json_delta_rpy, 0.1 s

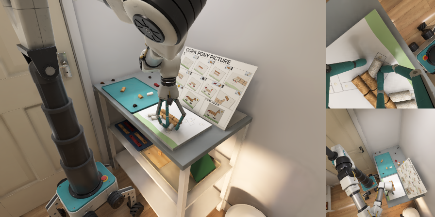R 299 -384 30, 0 0 -100, -27 96 0, 24, tips 0 -42 200, 6 3 200, -6 3 200. Base. Camera -180 -805 532, 61 57 -55, 68 -73 0

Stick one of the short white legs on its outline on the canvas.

{"arm": {"position": {"x": 3.4, "y": 6.5, "z": 7.3}, "rotation": {"roll": 0.1, "pitch": 0.0, "yaw": -0.3}}}
